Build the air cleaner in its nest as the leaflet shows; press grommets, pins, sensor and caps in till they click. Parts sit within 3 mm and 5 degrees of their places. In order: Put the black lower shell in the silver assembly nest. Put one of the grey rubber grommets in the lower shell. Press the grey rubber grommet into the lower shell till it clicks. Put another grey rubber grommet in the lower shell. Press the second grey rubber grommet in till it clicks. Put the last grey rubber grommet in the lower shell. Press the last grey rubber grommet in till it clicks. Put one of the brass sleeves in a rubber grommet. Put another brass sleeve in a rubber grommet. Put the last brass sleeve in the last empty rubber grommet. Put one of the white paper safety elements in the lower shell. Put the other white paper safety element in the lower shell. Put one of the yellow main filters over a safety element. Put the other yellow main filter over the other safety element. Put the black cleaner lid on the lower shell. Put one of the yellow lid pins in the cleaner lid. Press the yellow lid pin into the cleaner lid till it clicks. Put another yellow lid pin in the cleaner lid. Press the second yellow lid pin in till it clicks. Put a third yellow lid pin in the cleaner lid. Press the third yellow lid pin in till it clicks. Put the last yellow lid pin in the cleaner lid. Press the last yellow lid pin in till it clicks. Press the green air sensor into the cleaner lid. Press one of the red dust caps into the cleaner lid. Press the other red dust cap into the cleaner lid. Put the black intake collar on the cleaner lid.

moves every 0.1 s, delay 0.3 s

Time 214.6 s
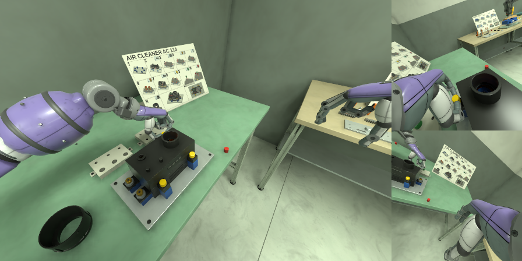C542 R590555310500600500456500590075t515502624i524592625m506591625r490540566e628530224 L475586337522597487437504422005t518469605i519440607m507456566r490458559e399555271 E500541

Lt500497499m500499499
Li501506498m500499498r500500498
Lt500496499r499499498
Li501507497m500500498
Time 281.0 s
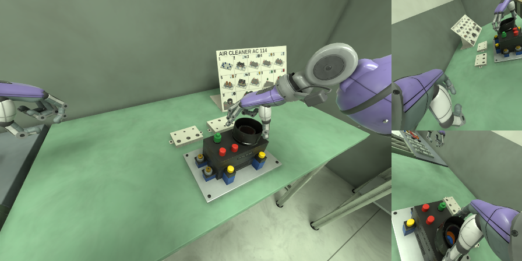C542 R541569328499600499418499557096t515490624i523604625m506603626r490540566e612541266 L415555311500600500456500410015t518475606i517432608m506457574r490460566e376530225 E500541

R531478489500504500500
R543482484500505500500
R548483482500505500500
R548484482499505500500
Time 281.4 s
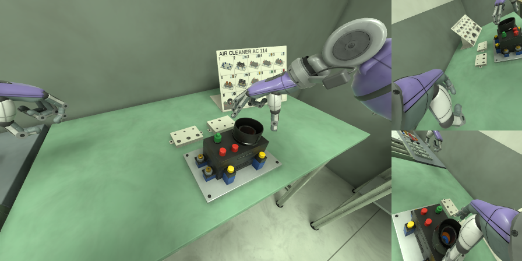C542 R546558326499600500419499559096t515490624i523604625m506603626r490540566e616537262 L415555311500600500456500410015t518475606i517432608m506457574r490460566e376530225 E500541

R545486484499506499500
R541488485499505499500
R530496489500503500500
R519504493500502500500
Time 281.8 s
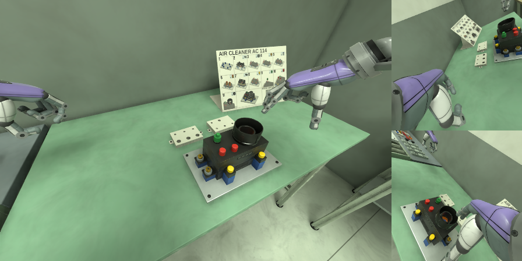C542 R567551319498600500424499566096t515490624i523604625m506603626r490540566e624534246 L415555311500600500456501410015t518475606i517432608m506457574r490460566e376530225 E500541

R508505497
hold
hold
hold
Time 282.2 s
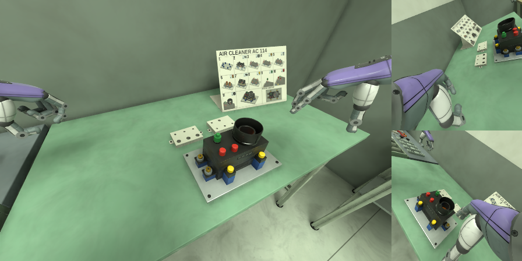C542 R578550314499600500428499569096t515490624i523604625m506603626r490540566e626532239 L415555311500600500456501410015t518475606i517432608m506457574r490460566e376530225 E500541

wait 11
R501500500
hold
hold
hold
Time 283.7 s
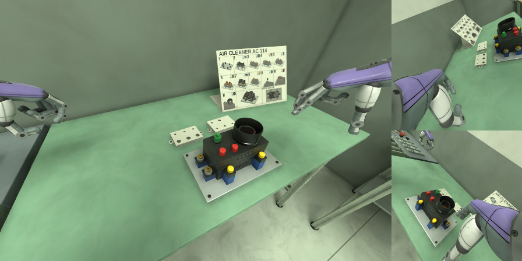C542 R579550314499600500428499569096t515490624i523604625m506603626r490540566e626533239 L415555311500600500456500410015t518475606i517432608m506457574r490460566e376530225 E500541

hold
hold
hold
hold
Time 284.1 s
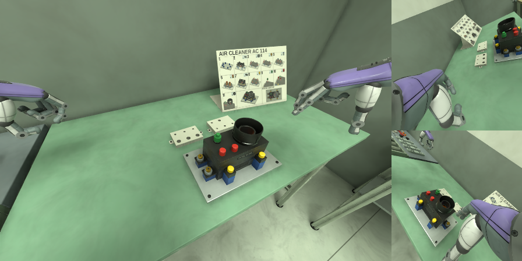C542 R579550314499600500428499569096t515490624i523604625m506603626r490540566e626532239 L415555311500600500456500410015t518475606i517432608m506457574r490460566e376530225 E500541

done
